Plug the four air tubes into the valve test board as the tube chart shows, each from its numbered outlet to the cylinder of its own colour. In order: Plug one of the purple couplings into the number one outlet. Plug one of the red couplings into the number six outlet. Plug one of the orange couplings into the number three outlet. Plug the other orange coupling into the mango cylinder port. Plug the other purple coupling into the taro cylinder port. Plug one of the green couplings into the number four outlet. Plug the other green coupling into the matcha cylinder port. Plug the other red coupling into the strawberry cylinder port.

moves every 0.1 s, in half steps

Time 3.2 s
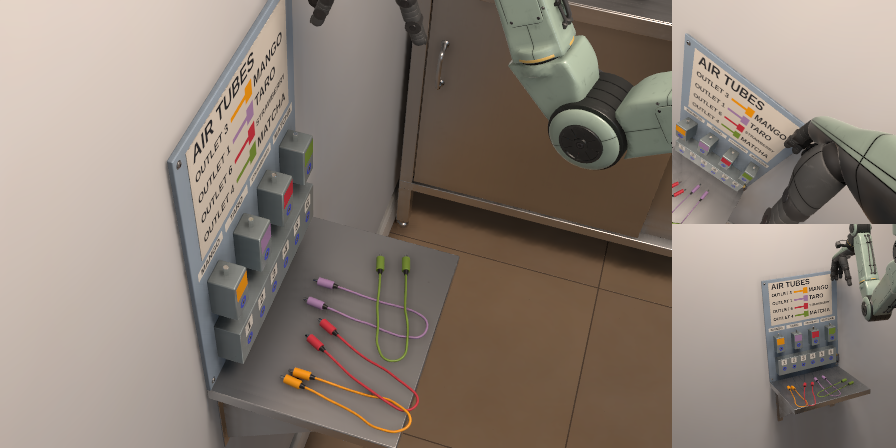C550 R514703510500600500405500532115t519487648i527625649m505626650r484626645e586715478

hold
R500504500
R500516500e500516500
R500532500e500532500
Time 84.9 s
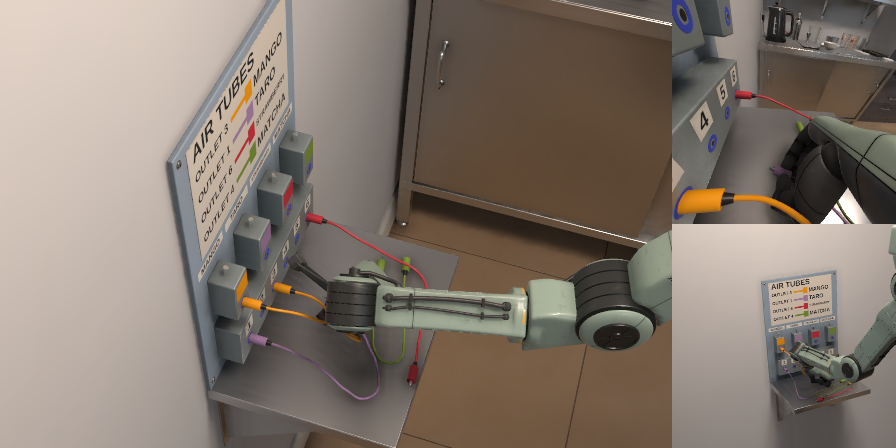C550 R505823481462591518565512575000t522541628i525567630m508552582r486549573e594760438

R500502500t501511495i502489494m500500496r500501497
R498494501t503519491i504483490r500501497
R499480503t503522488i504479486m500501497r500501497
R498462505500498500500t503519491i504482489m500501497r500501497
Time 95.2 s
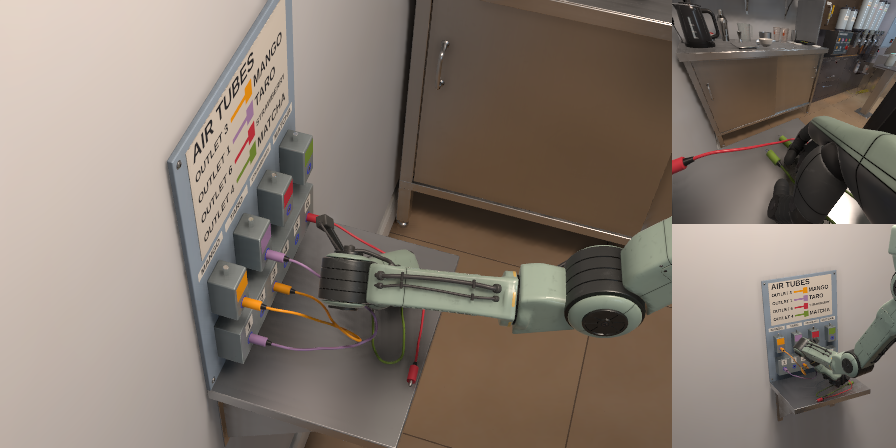C550 R519819491473588540593512536013t522533629i523579630m508552589r486548579e591757442

R501514520
R498510523
R498506523
R495502521
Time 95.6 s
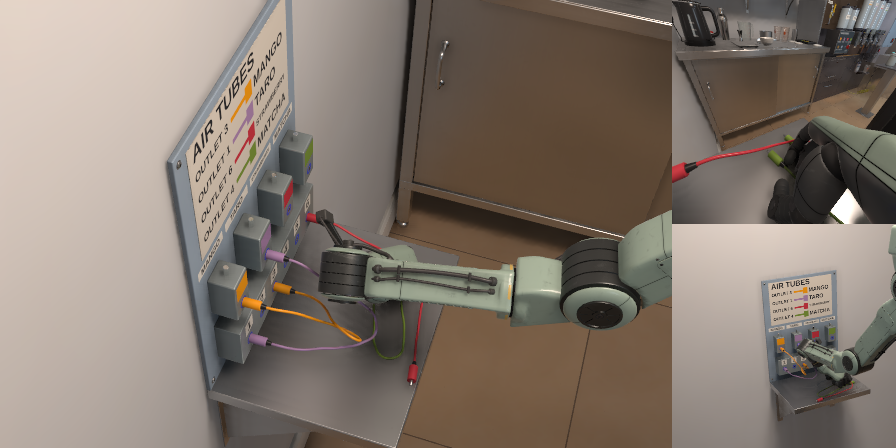C550 R519822496474588540593512535013t522533629i523579630m508552589r486548579e590756444

R492502515500502500500
R492504511
R495504507
R496502504r500500501
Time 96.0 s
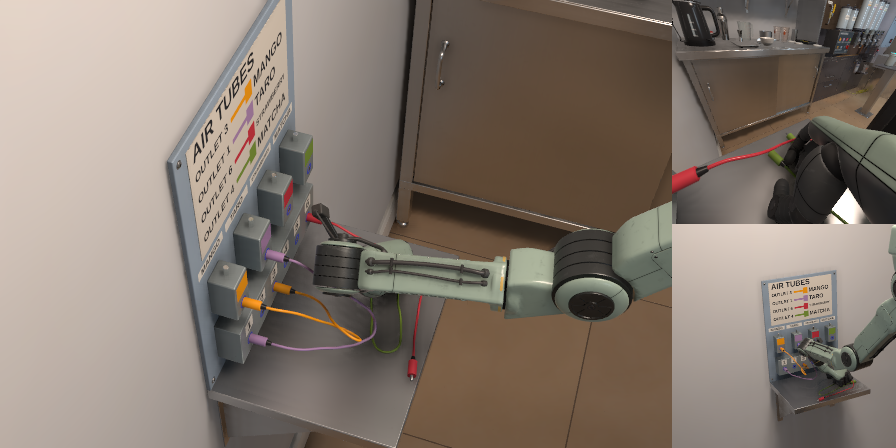C550 R518822499474588540593512534013t522533629i523579630m508552589r486548579e588753446

hold
Ri500501500
hold
hold
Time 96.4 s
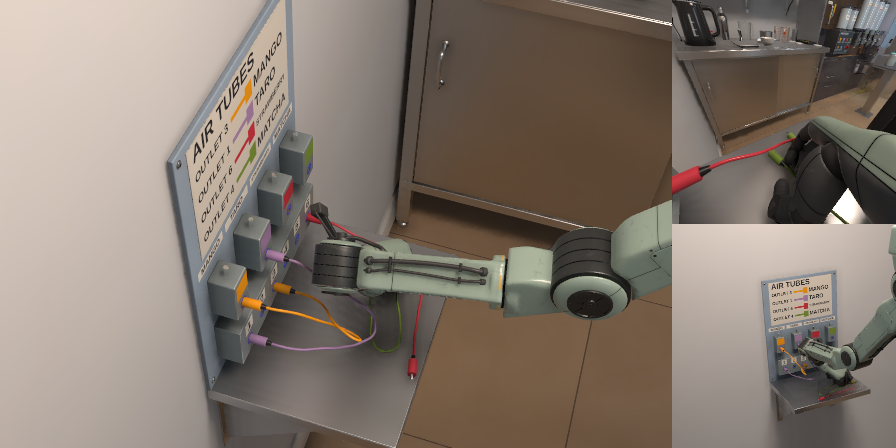C550 R518822499474588540593512534013t522533629i523579630m508552589r486548580e587753446

Rr501500500
hold
hold
hold
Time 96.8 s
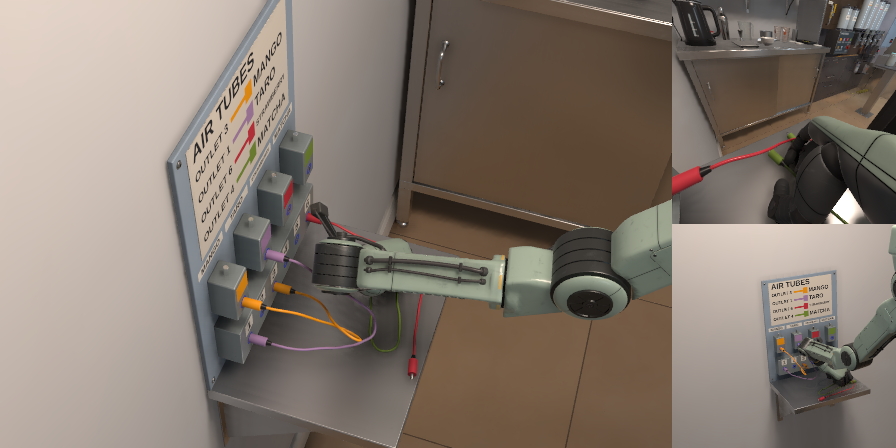C550 R518822499474588540593512534014t522533629i523580630m508552590r487548580e587753446

hold
hold
Rr499501499
hold
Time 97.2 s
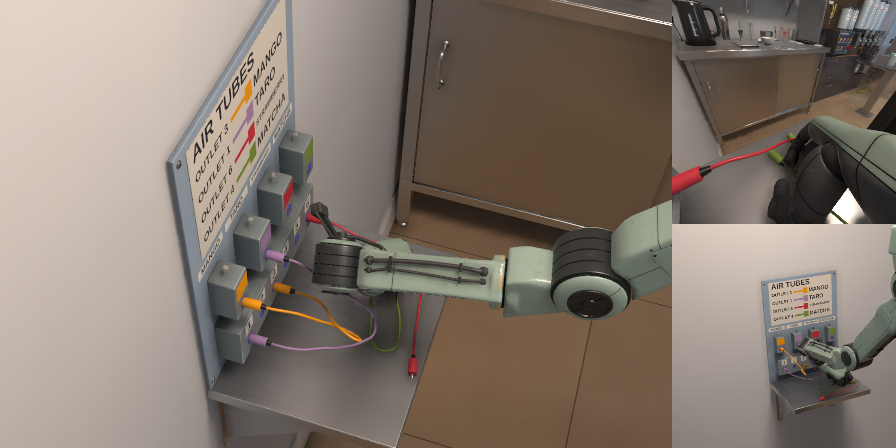C550 R518822499474588540593512534014t522533629i523580630m508552590r487548580e587753446

R504500498
R508496498
R508494503
R506494508r500499501
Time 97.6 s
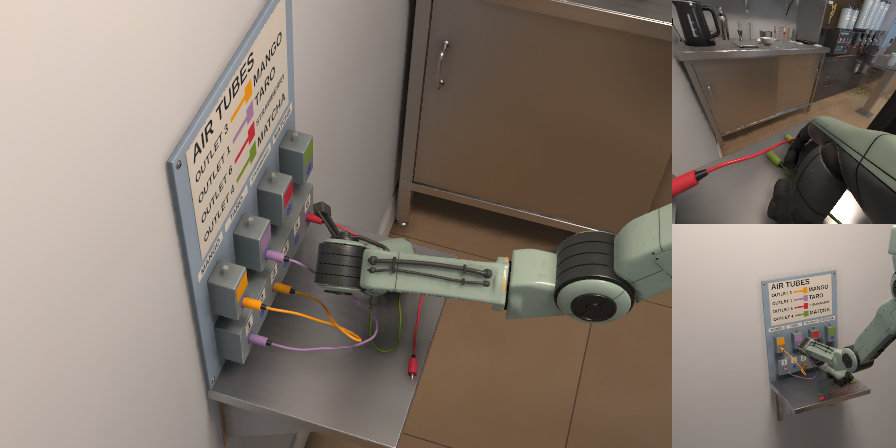C550 R518822499474588540593512534014t522533629i523580630m508552590r486549579e589755446

R506498513
R504500518
R503500519i500499500
R501502515
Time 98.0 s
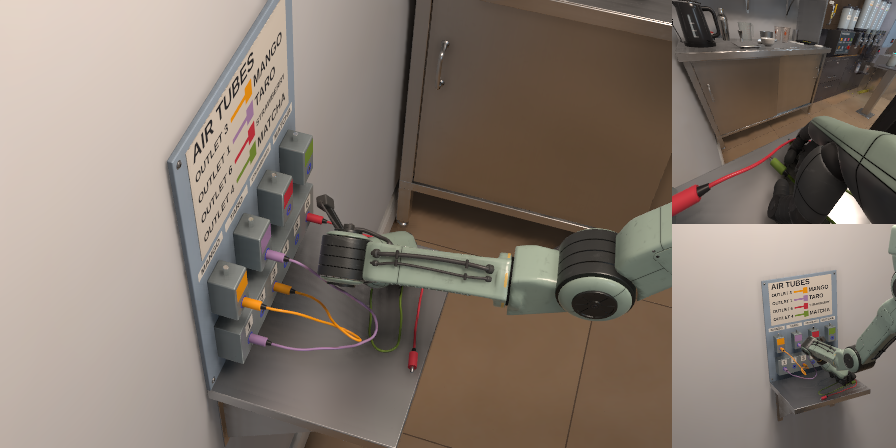C550 R520821503474588540593512534014t522533629i523580630m508552590r486548580e590755447

R499504512
R501504511
R501504506
R500504504
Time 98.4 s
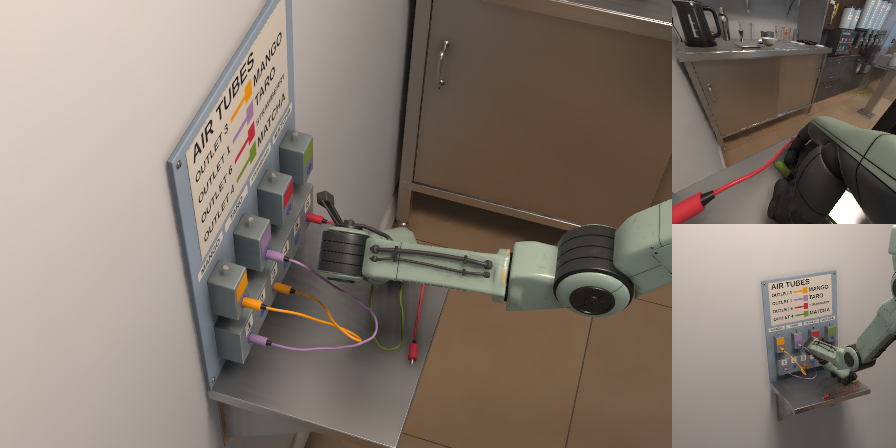C550 R520822505474588540593512534013t522533629i523579630m508552589r486548580e589754448

R499504503i500501500
Rm499500500
Rr501500500
hold
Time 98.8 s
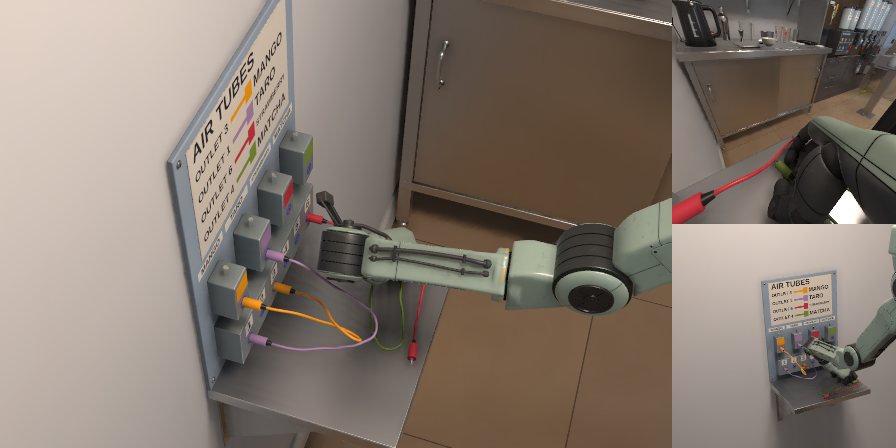C550 R520822505474588540593512534013t522533629i523580630m508552589r486548580e589754449

hold
hold
Rr500501499
hold
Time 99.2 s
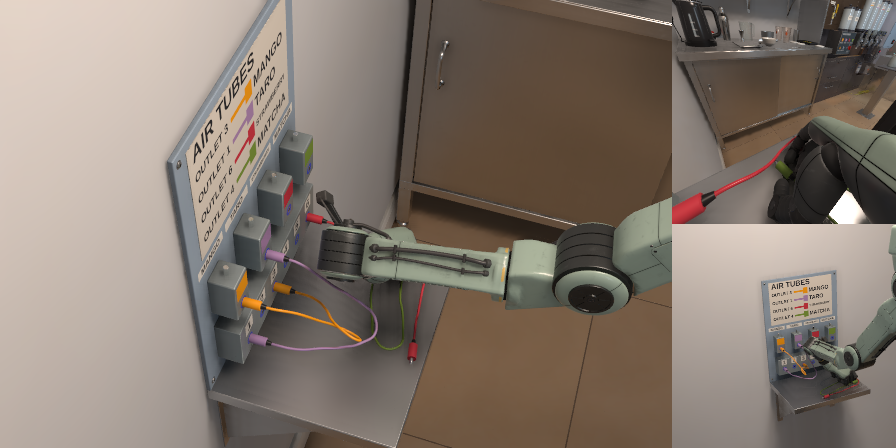C550 R520822505474588540593512534013t522533629i523580630m507552589r487548580e589754449

hold
hold
hold
Rr500499501
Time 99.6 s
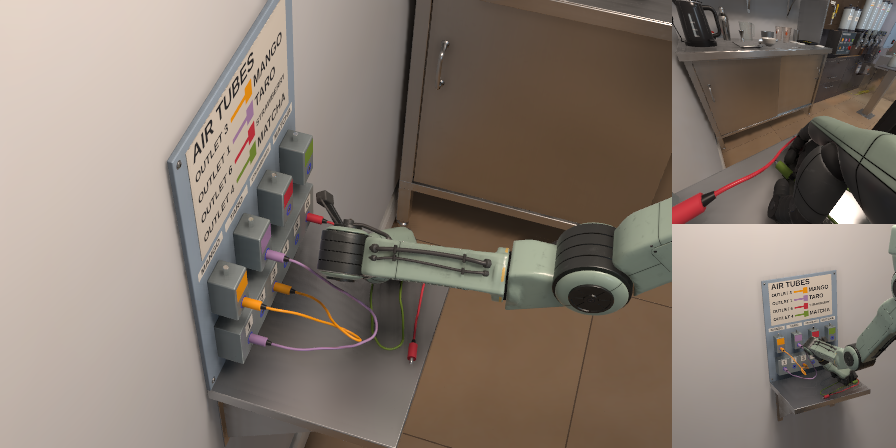C550 R520822505474588540593512535014t522533629i523580630m507552589r487549579e589754449

hold
Rr499499501
hold
hold
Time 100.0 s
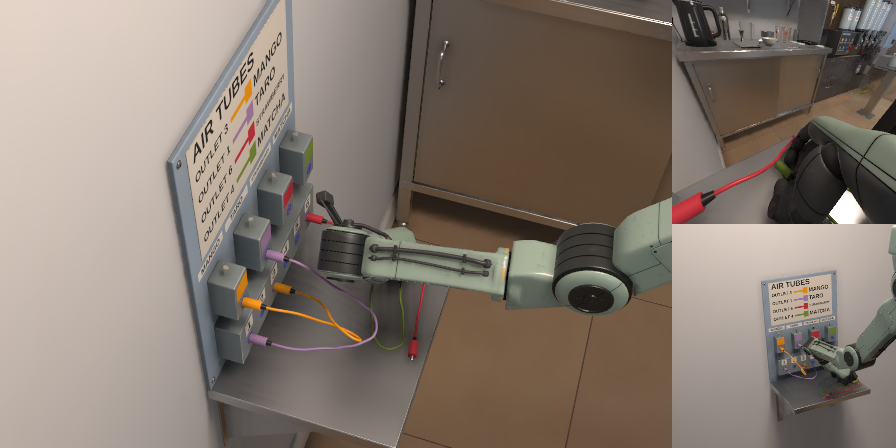C550 R520822505474588540593512534014t522533629i523580630m507552589r486548580e589754449

hold
hold
Rt500503500i500497500
R498504501t500505500i500495500
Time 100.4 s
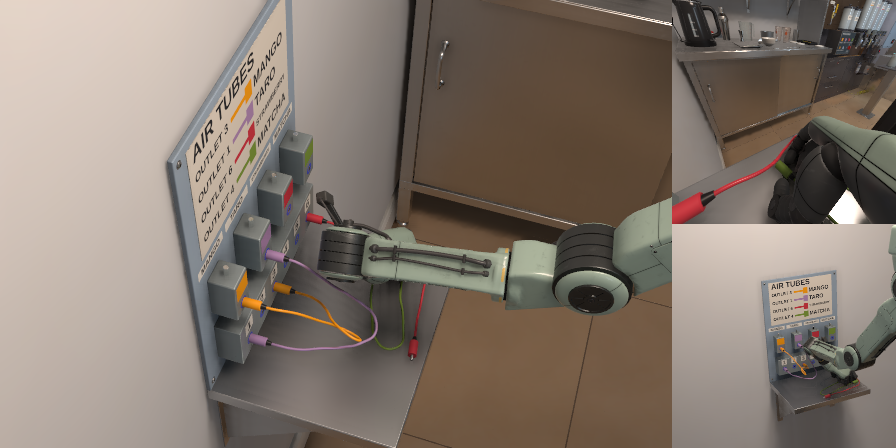C550 R520823505474588540593512534011t522535629i523578630m507552589r486548580e589754449

R498506501r501501500
Ri500495500
R498506501i500495501
Rt500501500i501495500
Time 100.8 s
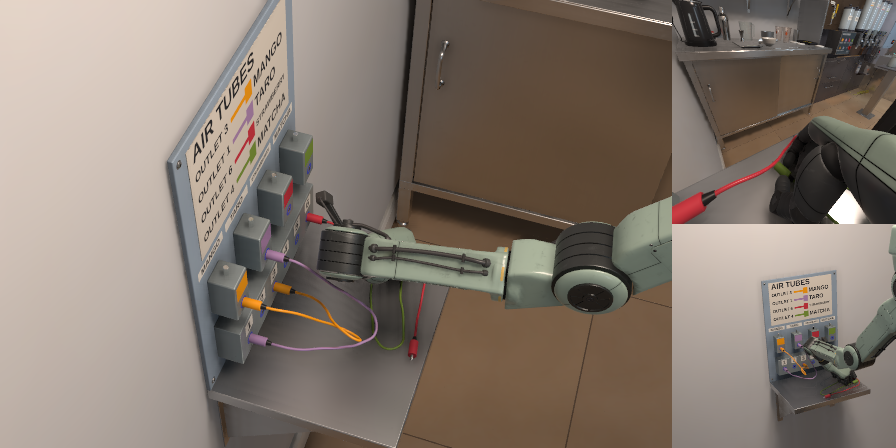C550 R519823505474588540593511534005t522538629i524572631m507552589r487549580e588754449

Rt500502500i501495500
Rt500503500i501495500
Rt500499500i500499500
Rt500504498i500496498m500500499r500500498
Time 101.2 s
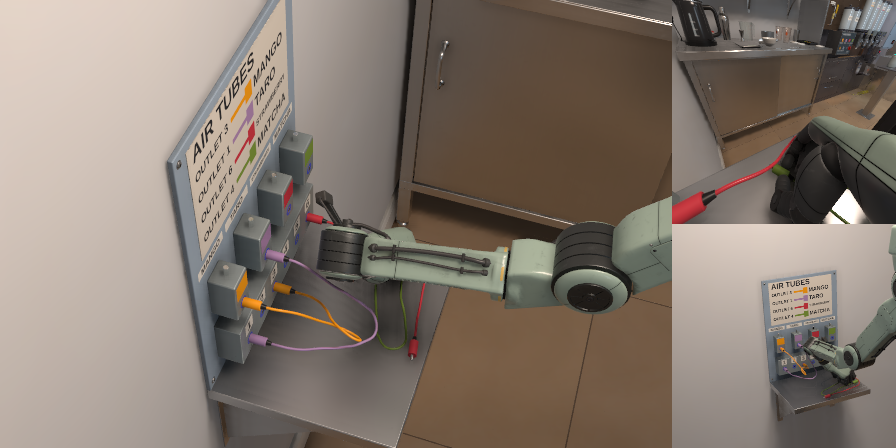C550 R519823505475588540593511534003t522539629i525569631m507552589r487549580e588753449

Rt501508496i501493496m501500496r500500496
Rt501510496i501491495
Rm500500496r500500496
Rm500500496r500500497
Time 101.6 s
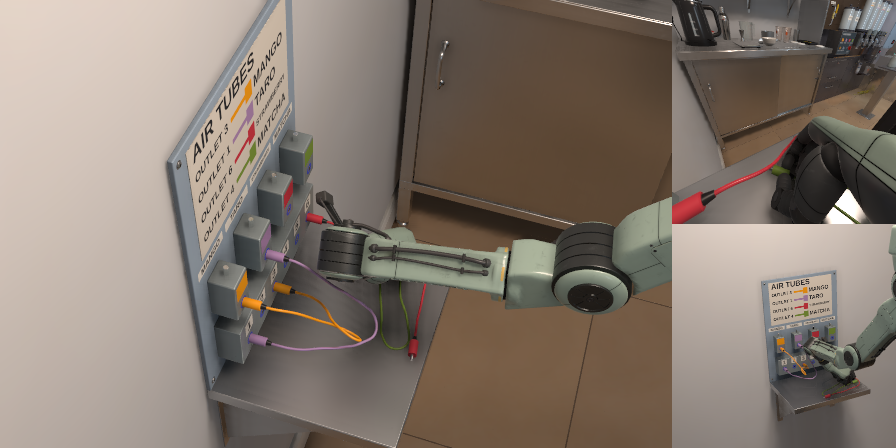C550 R520823505474588540593511535000t522542628i525568630m508552585r487549576e588754449

Rm500500496r500500497
Rm500500496r500500497
Rt501508497m500500496r500501497
hold
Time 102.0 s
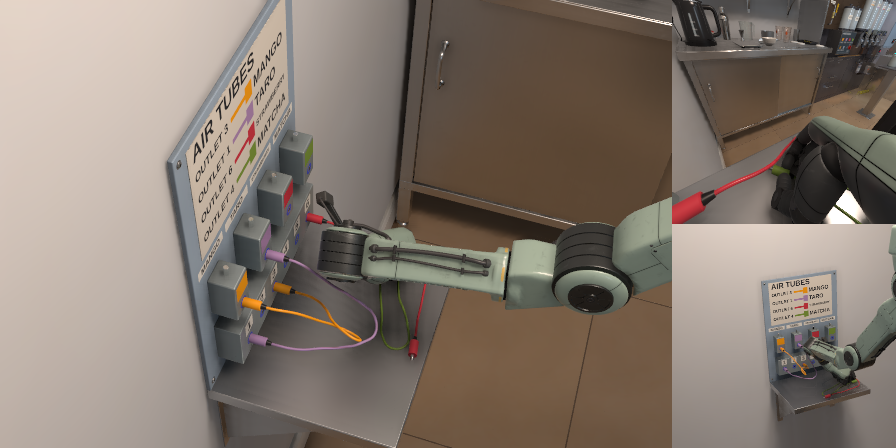C550 R519823505474588540593512534000t522542628i525568630m508552579r486549572e588754449

Ri501491496m500500497r500501497
hold
Rm500501498r500501497
hold
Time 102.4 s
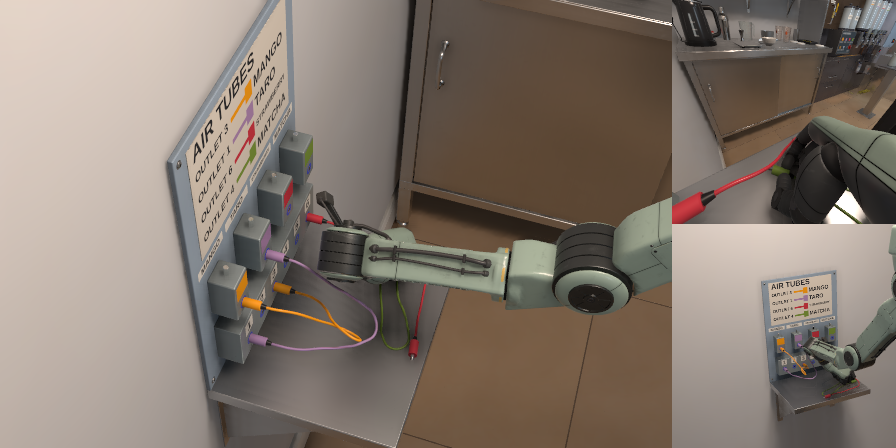C550 R519823505474588540593512534000t522542628i524568630m508553577r486551569e588754449

hold
hold
hold
R498504496t501511495i502489494r500501500
R496502491t503518491i504483490m500500501
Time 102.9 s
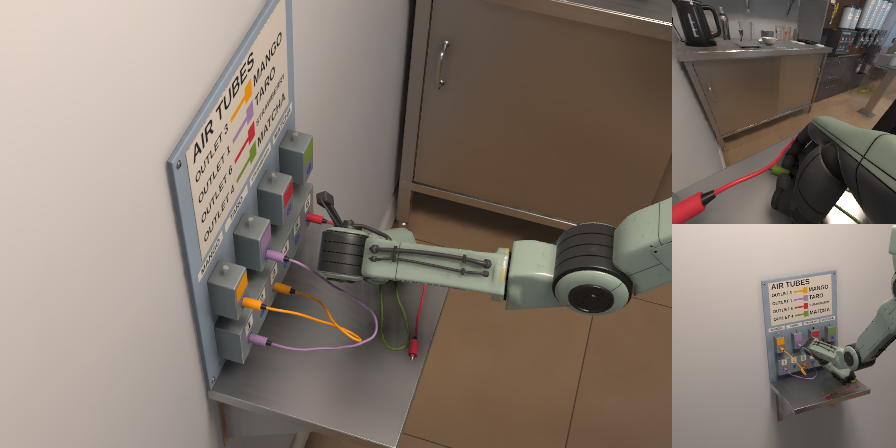C550 R519823505474588540593512534000t522542628i524568630m508553576r486551568e589754449

R492498484t504523488i505478486
R489492478500498500500t503523487m500501500
R486484471498496501500t503522488m500501499r500500499
R484474468498494501500t503518490i504481488m500501498r500500498
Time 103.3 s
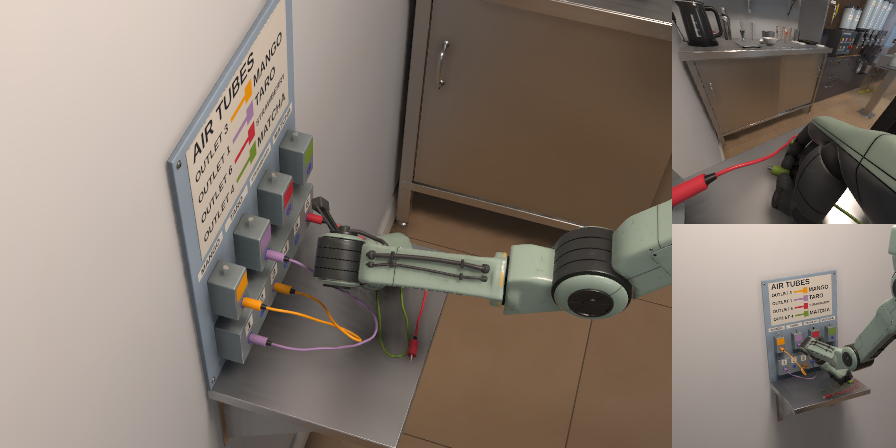C550 R517821500473588539593512536000t522542628i524568631m508554577r486552568e588754447

R483458466496488502500t502514493i503485491m500501497r500501497
R484444468496482502500t502511495i503488493m500500498r500501499
R488436472496480504500t502513494i502487492
R492432479496478506500t502515492i500485490m500499501r500500501
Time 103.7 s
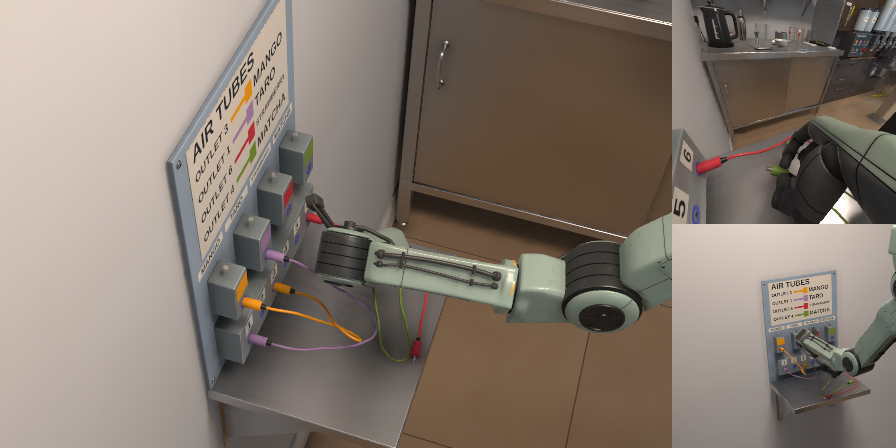C550 R513809493467588533587515546000t522542629i527567632m508555574r486553566e592757443

R497440486498480510500t503518491i501483489r500499501
R500452491499484512500t503520489i500481487
R502466495500488509500t504522487i501479485m500500501
R503476496501492506500t505524486i504477484
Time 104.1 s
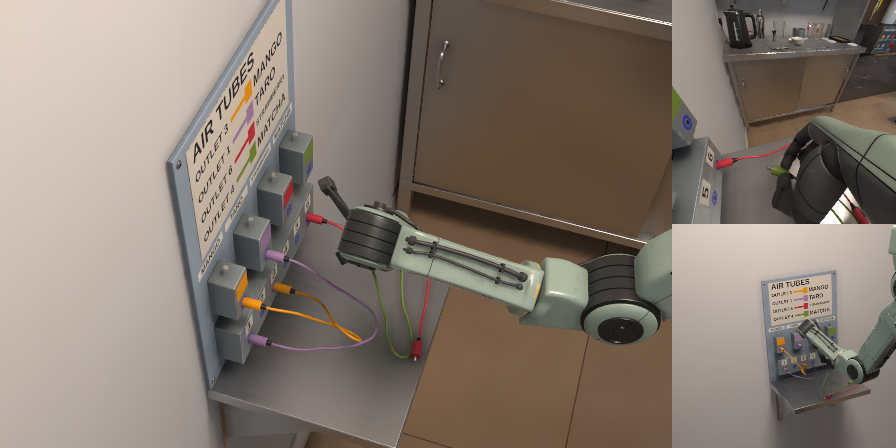C550 R513798490457586527579522557000t521542629i525567632m508554575r486552567e598762442

R499486498502494504500t504522487i504478485
R499494498t504518490i504482488m500501499r500501499
Rt503514493i503485491m500501498r500501498
Rt502511494i502488493r500501499
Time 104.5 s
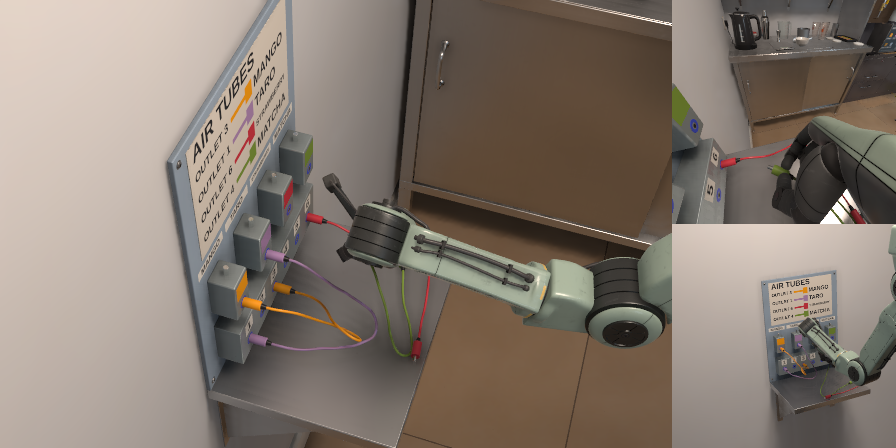C550 R513796490455585526578523559000t522542629i524567632m508555575r486553566e599763441

Rt503512494m500499500
Rr500500501
R500496500501500502500
R501480497501498506500
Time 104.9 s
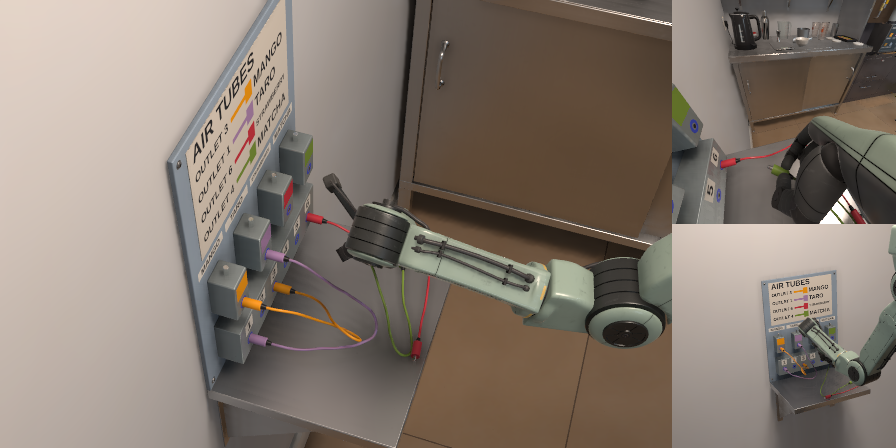C550 R513796490455585527578523559000t522542629i524567632m508554574r486553566e600763441

R500458496503494510500
R499432489503488514500
R500416482505482520500
R499412476506480521500t502513493i503487492m500500501r500499501
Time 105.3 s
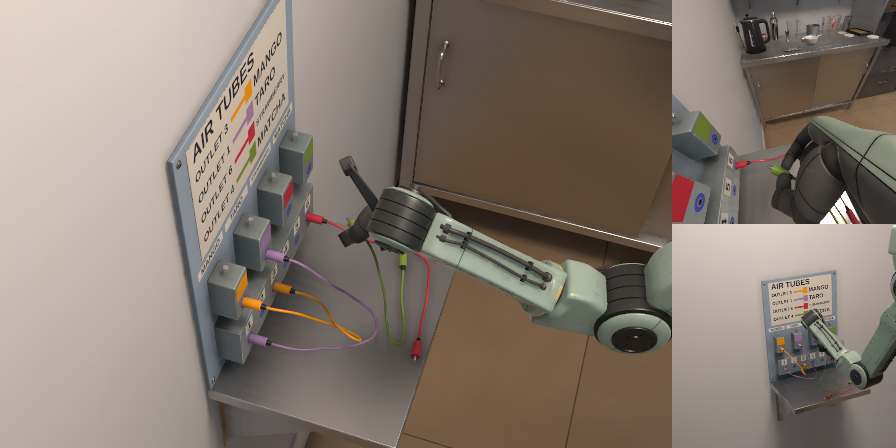C550 R512782487443579524569530566000t522542629i524567632m508554575r486553567e603765440

R497412470506480521500t502515492i503485491
R491414464507476519500t503518490i504483489
R487416460508472516500t503520489i502481487
R486416458508468516500t504522487i503479485
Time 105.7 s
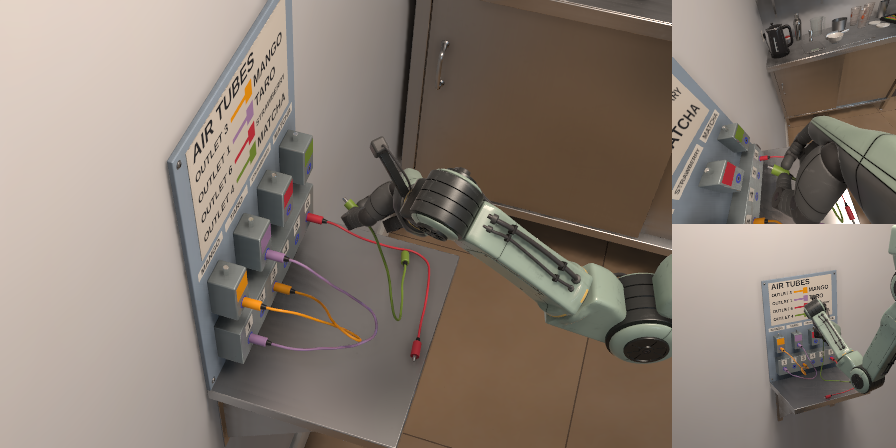C550 R510763479429569516551535579000t522542629i524567632m508554575r486552567e606767438

R488422457509464513500t504524486i505477484
R494450461506470508500
R501486470504478503500
R505534493499490494500t504522487i505478485
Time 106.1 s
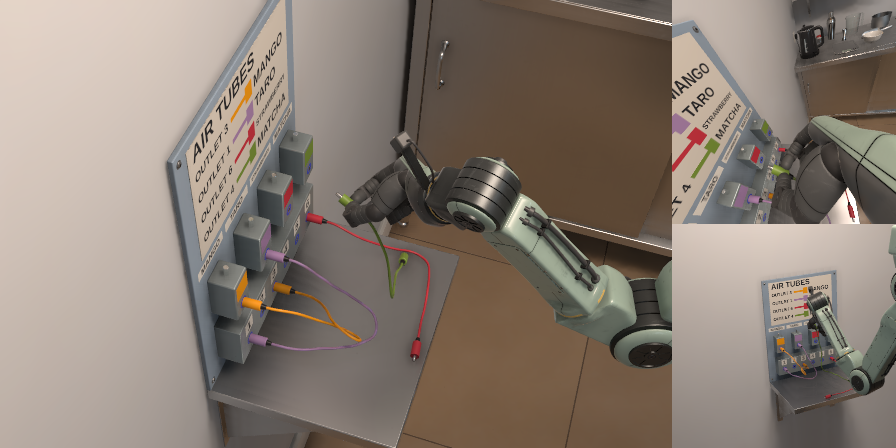C550 R509751471423564502530533589000t522543629i525568632m508554575r486552567e608767436

R510572515496500487500t503518490i503482488m500501499r500501499
R510590529494504483500t503514493i503485491m500501498r500501498
R509592531493504481500t502511494i502488493m500501499
R501590529493504481500t502514493i502486491r499500500
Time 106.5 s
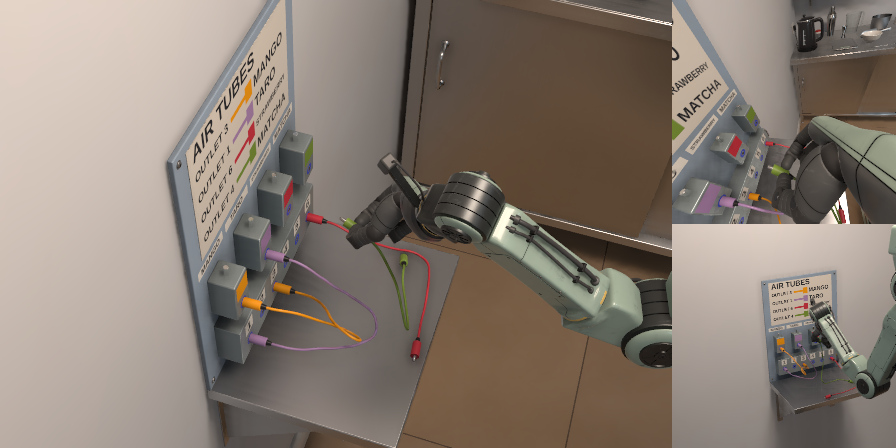C550 R511770475431573500535533587000t522542629i524567632m508555574r486553566e612770438

R494590528492502479500t503516491i504484490m500499501r500500501
R486588525491500478500t503519490i504482488
R474586524492496479500t504521488i505480486r500499501
R461584524493492481500t504523486i505478484m500500501
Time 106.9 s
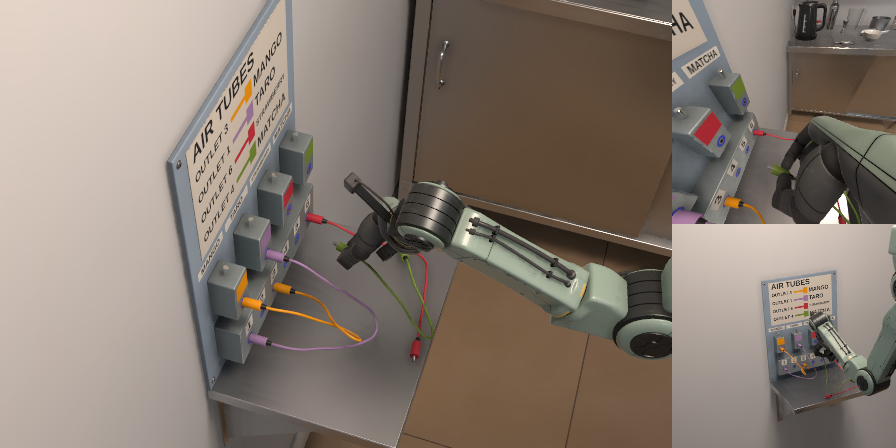C550 R509787480442581496540533586000t522543629i524567632m508554575r486552567e609768441

R451576522493488481500t504524486i505477484
R447558519493484486500
R451538518494484492500
R460522513494486496500
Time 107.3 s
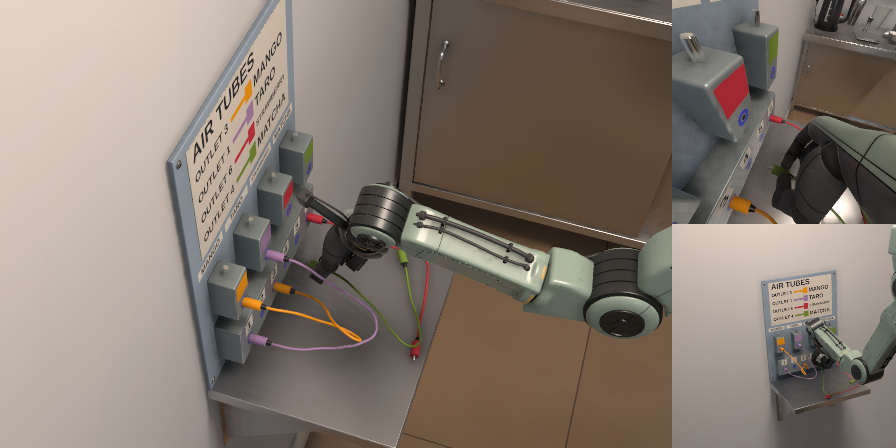C550 R497804485454588485535533588000t522543629i525568632m508554576r486551567e599762446

R471508510497490499500
R483502506500494500500
R492500502t504522487i505478485
Rt503518490i504481488m500500499r500501499
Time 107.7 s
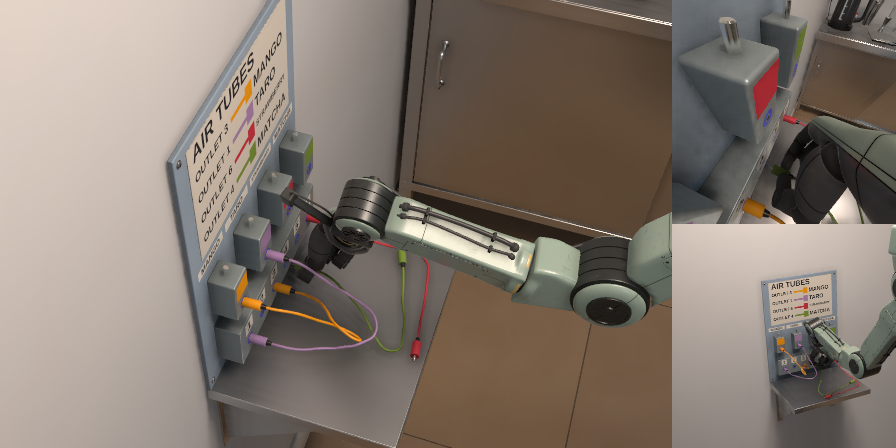C550 R493806486456588482530534589000t522543629i525568632m508554576r486551567e595759448

Rt502514492i503485491m500501498r500501498
Rt502511494i503488493r500501499
Rm500501500
Rm500499501r500500501
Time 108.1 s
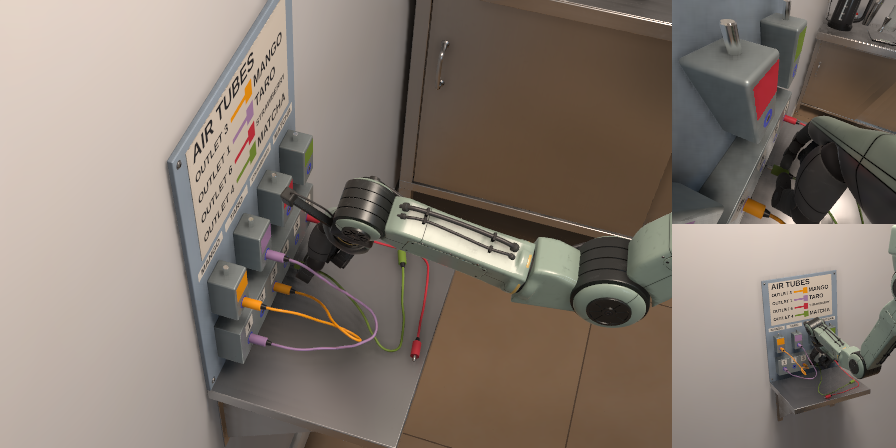C550 R493806486456588482530534589000t522542629i527568632m508555574r486553566e596759448

hold
hold
R498498501498500496500
R497498499496500491500
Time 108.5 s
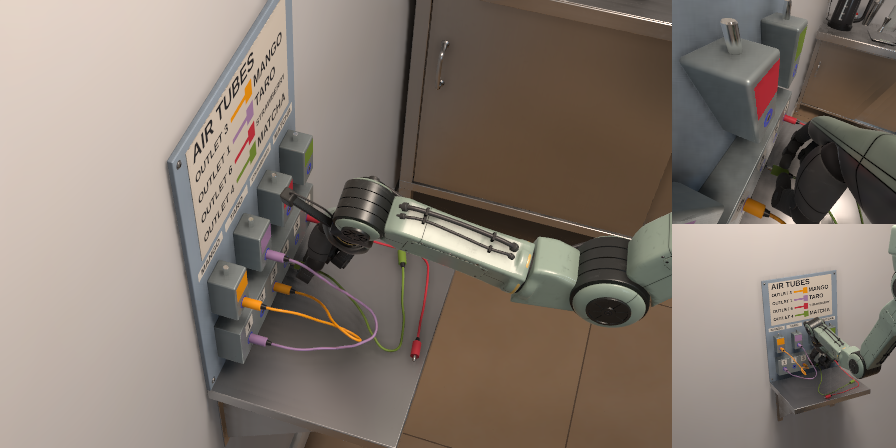C550 R493805486456588481531534589000t522542629i527567632m508554575r486552567e595759448

R497498499496500491500
hold
hold
hold
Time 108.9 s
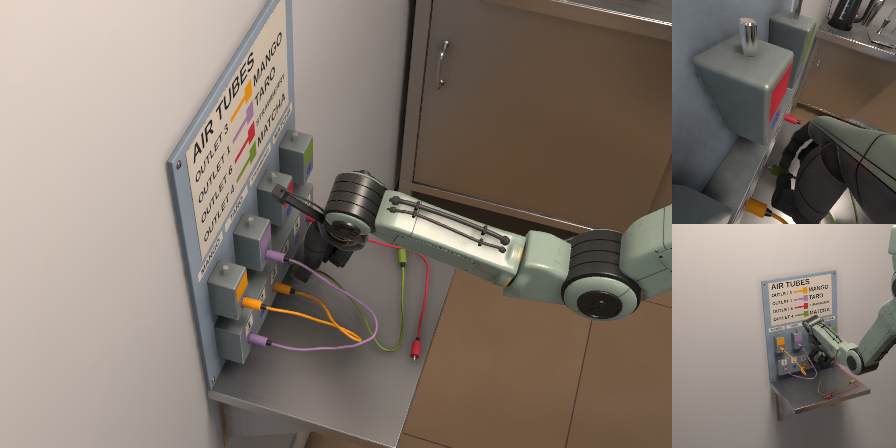C550 R493805486460589480532535588000t522542629i527567632m508554575r486552567e592757448

R502498499500508496500
R499498498498516492500
R495498498497514495500t502513493i500487492m500500501
R494500501
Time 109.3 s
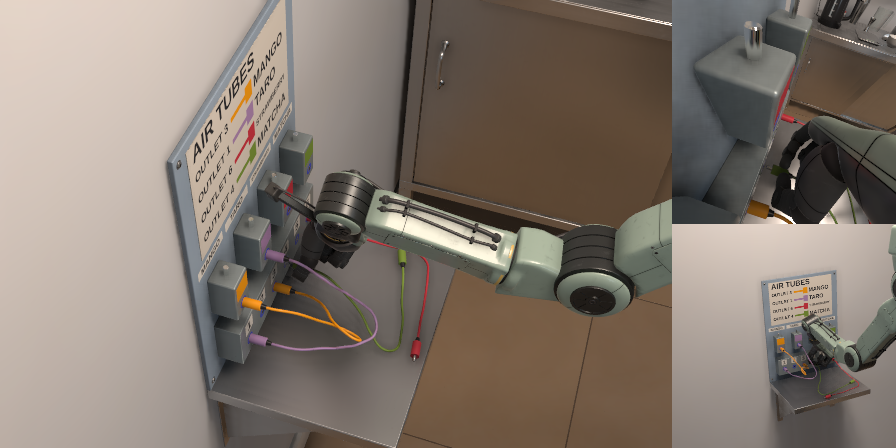C550 R492805485461590482540534585000t522542629i527567632m508554575r486552567e589754449

R495500503
R495498503
R495498503t502512494i501488493
R495500503
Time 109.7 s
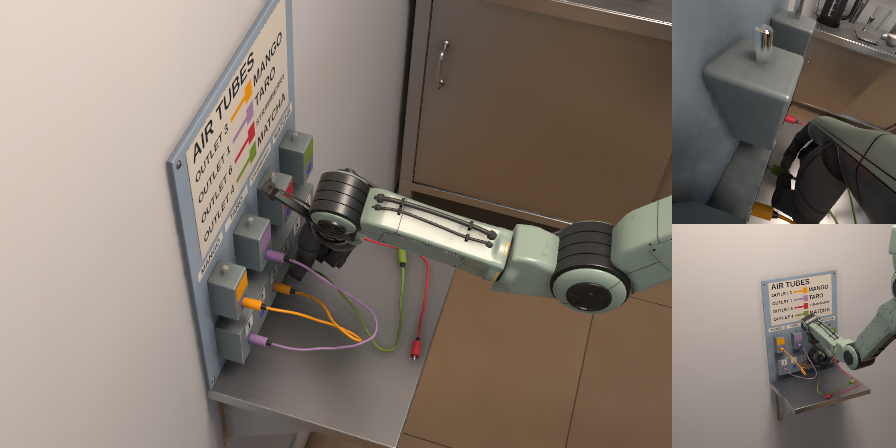C550 R491805486462591482541534585000t522542629i525568632m508554576r486552567e588753449

R495500503
R495498503
Rt503515492i503486492
R497498504t504517490i504484490r500499501
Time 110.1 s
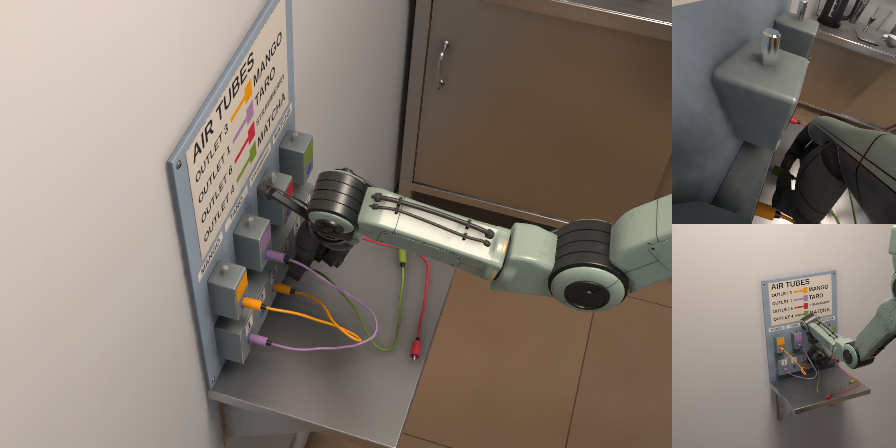C550 R491805486462591482541534585000t522542629i525567632m508554576r486552567e587752449

R497498504t504519489i504482488
Rt505521488i504480487
Rt505523486i505478485
Rt505524485i505477484
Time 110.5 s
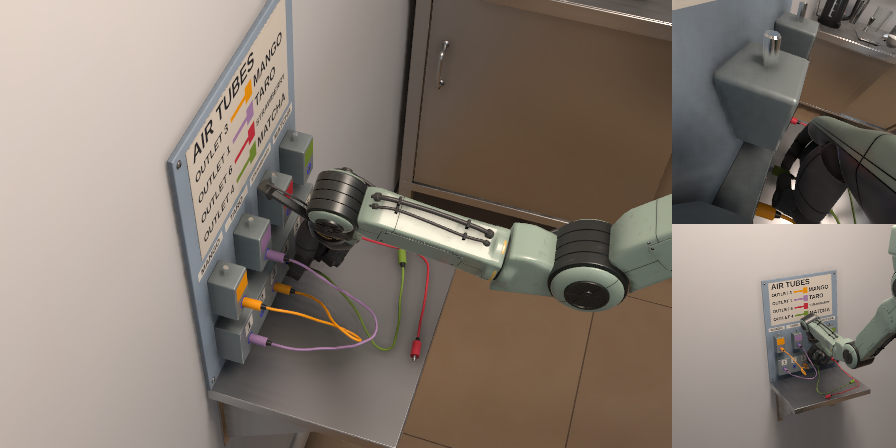C550 R491805486462591482541534585000t522542629i524567632m508554576r486552568e587752449

hold
R498500505
R496502506
R495502507
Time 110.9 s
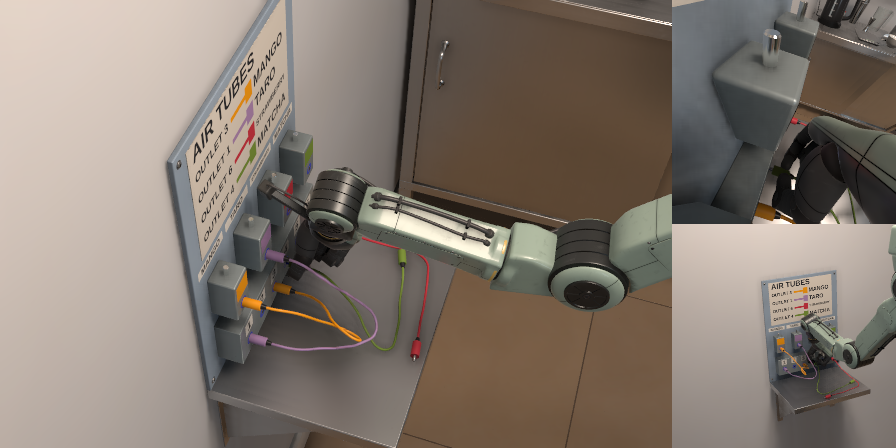C550 R491805486462591482540534585000t522542629i525567632m508554576r486552568e587752449

R493502508
R491500509
R489500510
R486500512
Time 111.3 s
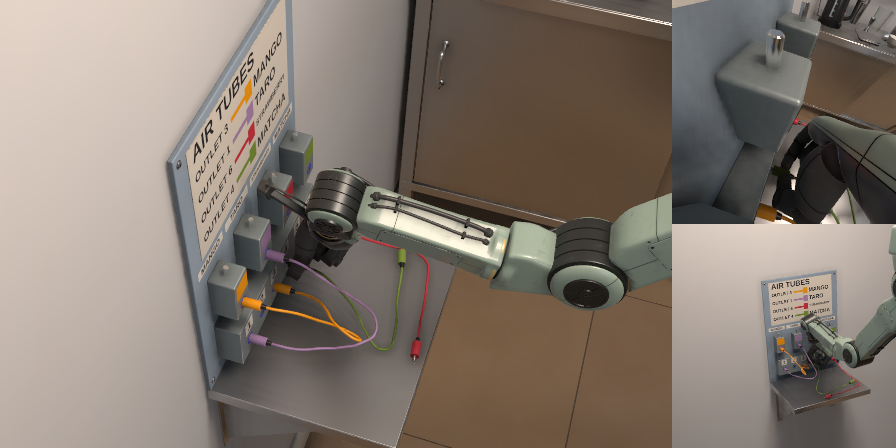C550 R490805486462591482540534585000t521542629i525567632m508554576r486552568e586752449

R485500510
R485500510
R483500511
R483500511
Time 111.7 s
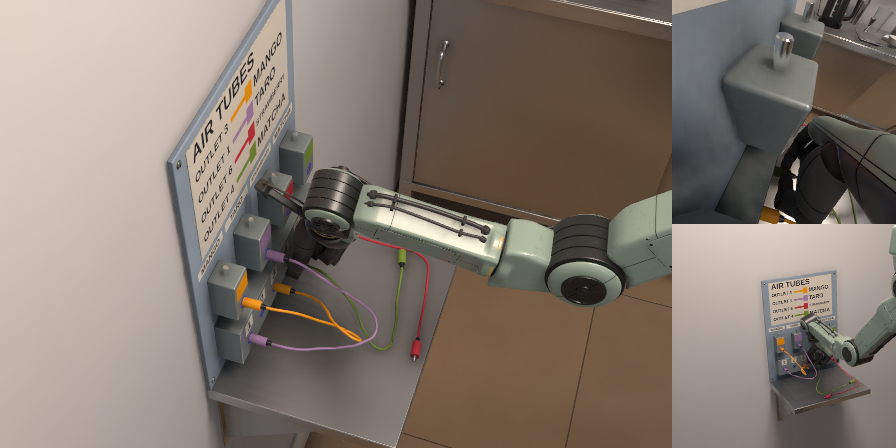C550 R489805487462591482541534585000t519543629i525568632m508554576r486552568e585751450

R480498510t507523486i505476483
R482498509
R483498511
hold
